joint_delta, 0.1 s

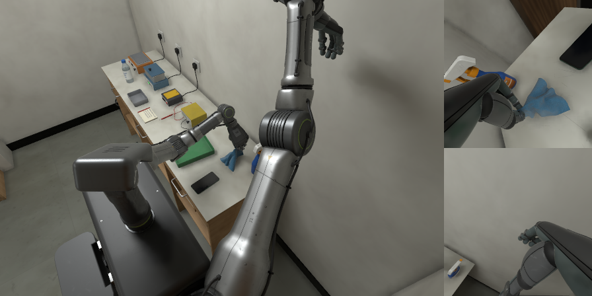R joints 120 -1 36 11 -113 33, 700 122 1627, 0 0 -100, 100 0 0, 114, tips 18 -13 147, 25 124 148, 5 125 149, -15 125 145, -33 123 122. L joints 31 35 72 59 -95 -92, 671 449 939, 19 20 -96, 1 98 21, 0, tips 18 -47 148, 19 -65 150, 7 -52 87, -12 -48 77, -25 -46 70. Torso joints 878. Camera 76 -340 2038, 35 57 -74, 83 -56 -3

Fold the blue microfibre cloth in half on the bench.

Rt500500500 L475482554426554467500t500498499i500502499m500500499l500500500
